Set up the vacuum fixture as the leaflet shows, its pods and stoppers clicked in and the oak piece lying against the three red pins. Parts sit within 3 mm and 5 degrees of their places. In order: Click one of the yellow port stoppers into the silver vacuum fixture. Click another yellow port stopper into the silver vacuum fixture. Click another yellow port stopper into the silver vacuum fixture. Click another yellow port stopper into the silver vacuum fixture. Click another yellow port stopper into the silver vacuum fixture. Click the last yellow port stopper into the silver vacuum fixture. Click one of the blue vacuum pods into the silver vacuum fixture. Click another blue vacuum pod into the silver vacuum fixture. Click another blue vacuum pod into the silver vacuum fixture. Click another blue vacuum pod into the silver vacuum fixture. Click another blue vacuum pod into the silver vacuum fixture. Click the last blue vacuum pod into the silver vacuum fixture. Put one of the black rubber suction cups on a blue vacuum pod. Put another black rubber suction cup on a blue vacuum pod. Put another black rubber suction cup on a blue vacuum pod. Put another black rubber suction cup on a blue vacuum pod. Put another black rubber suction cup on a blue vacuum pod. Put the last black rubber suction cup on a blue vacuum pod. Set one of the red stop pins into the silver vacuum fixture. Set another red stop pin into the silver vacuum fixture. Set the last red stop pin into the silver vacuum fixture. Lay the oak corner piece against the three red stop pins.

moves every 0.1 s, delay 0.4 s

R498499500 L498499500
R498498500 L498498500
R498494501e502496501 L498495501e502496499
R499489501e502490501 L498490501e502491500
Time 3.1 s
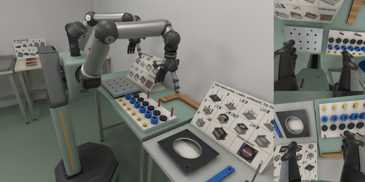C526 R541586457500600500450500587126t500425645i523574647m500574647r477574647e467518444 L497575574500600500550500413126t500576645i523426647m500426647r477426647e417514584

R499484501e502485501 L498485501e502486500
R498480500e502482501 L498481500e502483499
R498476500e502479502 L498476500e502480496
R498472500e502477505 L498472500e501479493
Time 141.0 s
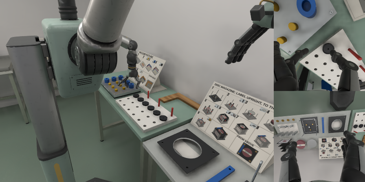C526 R578526355500600500450500587126t500425645i523574647m500574647r477574647e504458341 L493633548500600501597501474059t500539645i523398629m500462646r477398629e431528566

hold
hold
hold
hold
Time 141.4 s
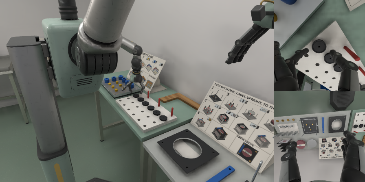C526 R578526355500600500450500587126t500425645i523574647m500574647r477574647e504458341 L500640542500600500597500474059t500539645i523398629m500462646r477398629e439532563

hold
L499500501
hold
hold
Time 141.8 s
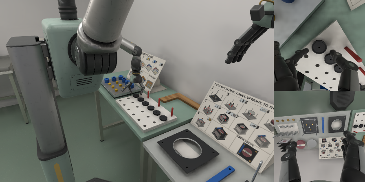C526 R578526355500600500450500587126t500425645i523574647m500574647r477574647e504458341 L500641542500600500597500474059t500539645i523398629m500462646r477398629e439532563

L498499500
hold
hold
L499506501
L498511502
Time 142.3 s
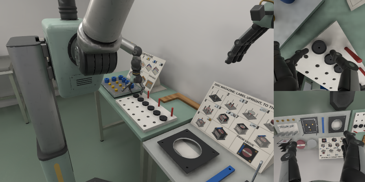C526 R578526355500600500450500587126t500425645i523574647m500574647r477574647e504458341 L499641542500600500597500474059t500539645i523398629m500462646r477398629e439533563

L498512501
L499508500t500498500m500502500e505501498
L499505499t500495500m500505500
hold
L498500500t500495500m500505500
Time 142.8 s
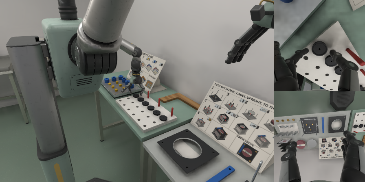C526 R578526355500600500450500587126t500425645i523574647m500574647r477574647e504458341 L499644543500600500597500474059t500539645i523398629m500462646r477398629e439534563

Lt500495500m500505500
Lt500495500m500505500
Lt500495500m500504500
Lt500497499m500504499
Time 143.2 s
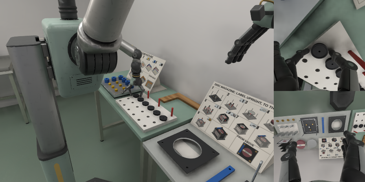C526 R578526355500600500450500587126t500425645i523574647m500574647r477574647e504458341 L499646543500600500597500474053t500536645i523398629m500465646r477398629e440534563

L499498500t500492498i500502502m500513497r500503503
L499493500t500486496i500504504m500522494r500505505
L499486501t500485496i500506505m500523493r500506505
L497478505t500484496i500506505m500523493r500506505
L494472511i500506505r500506505
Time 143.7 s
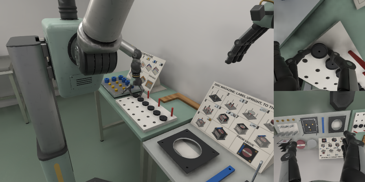C526 R578526355500600500450500587126t500425645i523574647m500574647r477574647e504458341 L499646543500600500597500474045t500532645i523398629m500469646r477398629e440534563

L488472524i500507505r500507505
L482477536i500507505r500507505
L479483545i500507504m500523493
L477489547i500507504r500505503
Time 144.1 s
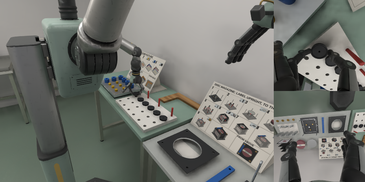C526 R578526355500600500450500587126t500425645i523574647m500574647r477574647e504458341 L499641544500600500597500474043t500531645i523403634m500470646r477404634e438532564

L477494547i500507504
L478497547i500507504
L477499547i500506503r500503501e486497501
L476499547
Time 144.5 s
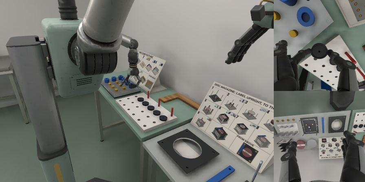C526 R578526355500600500450500587126t500425645i523574647m500574647r477574647e504458341 L493631558500600500597500474043t500531645i523411639m500470646r477411640e427526567

L477498546i500503501r500503502
L476499547r500505502
L477499547
L478499546r500502501
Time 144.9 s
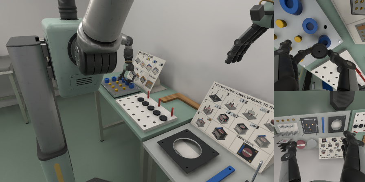C526 R578526355500600500450500587126t500425645i523574647m500574647r477574647e504458341 L483629579500600499597500474043t500531645i523419644m500470646r477415642e417525568

L479499545r500502501
L480499543
L482499537
L485500529
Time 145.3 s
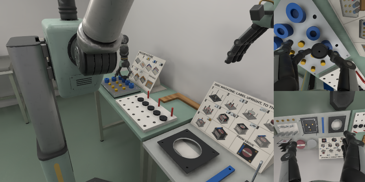C526 R578526355500600500450500587126t500425645i523574647m500574647r477574647e504458341 L474629597500600499597500474043t500531645i523422645m500470646r477420644e414526569

L491502517
L495504509
L497503503
L499500500501500500500
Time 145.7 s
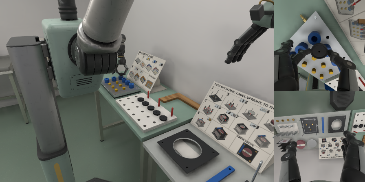C526 R578526356500600500450500587126t500425645i523574647m500574647r477574647e504458341 L466629617500600499597499474043t500531645i523422645m500470646r477422645e418528568

hold
hold
hold
hold
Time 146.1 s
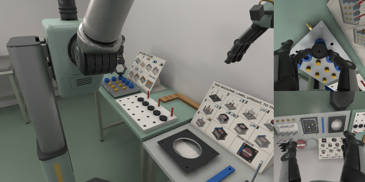C526 R578526356500600500450500587126t500425645i523574647m500574647r477574647e504458341 L462631624500600499597500474043t500531645i523422645m500470646r477422645e422530568

hold
L499499498
hold
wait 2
L500499499
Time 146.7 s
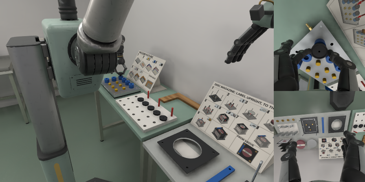C526 R578526356500600500450500587126t500425645i523574647m500574647r477574647e504458341 L462631624500600500597500474043t500531645i523422645m500470646r477422645e422530568

L501499499
L502501498
L501502498
L500503499
L499503499
L499503499
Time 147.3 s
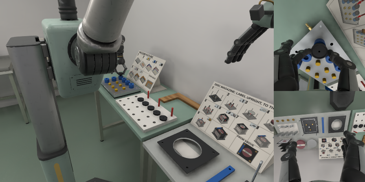C526 R578526356500600500450500587126t500425645i523574647m500574647r477574647e504458341 L462631624500600500597500474043t500531645i523422645m500470646r477422645e422530568

L499503499
L499503499
L500504499
L500504499
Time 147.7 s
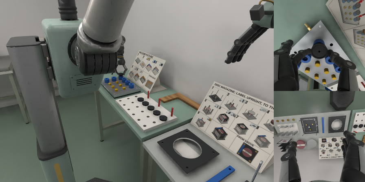C526 R578526356500600500450500587126t500425645i523574647m500574647r477574647e504458341 L463633624500600500597500474043t500531645i523422645m500470646r477422645e423531568

L500503499
L499502498
L499501498
hold
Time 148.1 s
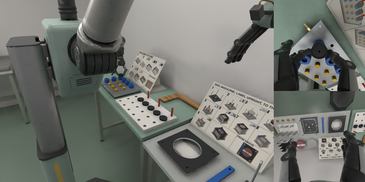C526 R578526355500600500450500587126t500425645i523574647m500574647r477574647e504458341 L463635624500600500597500474043t500531645i523422645m500470646r477422645e423532567

hold
L500500499t500489498m500518496
Lt500496499m500506499
Lt500501500m500500501
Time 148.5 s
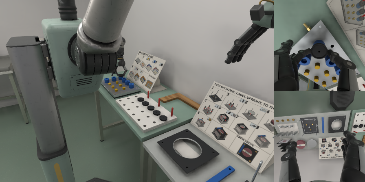C526 R578526355500600500450500587126t500425645i523574647m500574647r477574647e504458341 L463635624500600500597500474043t500531645i523422645m500470646r477422645e424532567

Lm500499500
L499500499t500501500
Lt500501500m500500499
Lt500504500m500498500
L499498499t500508500i500492496m500494500r500492496
L499492498i500484491r500486492
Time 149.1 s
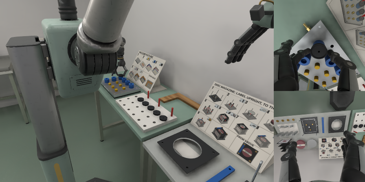C526 R578526355500600500450500587126t500425645i523574647m500574647r477574647e504458341 L463635624500600500597500474046t500532645i523422645m500467647r477422645e424532567

L500485496t500505500i500483490r500486492
L505482487i500485490m500499500r500487491
L511483475i500490492r500488492
L516488464i500494495r500490493
L520494456i500496497
